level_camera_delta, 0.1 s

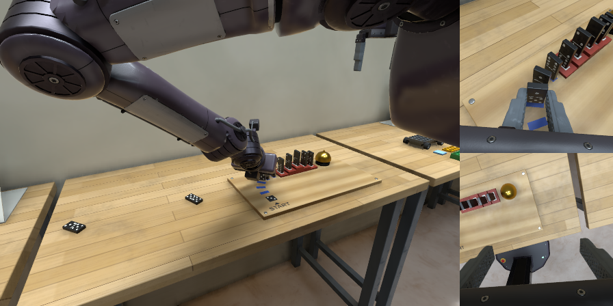R 418 42 739, 0 100 0, 98 0 22, 110. L 84 325 647, 27 64 72, 94 0 -35, 24. Base. Camera 379, -1 38 93, 100 2 0

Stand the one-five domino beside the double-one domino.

R500500500 L500504500500500500498 B500500500
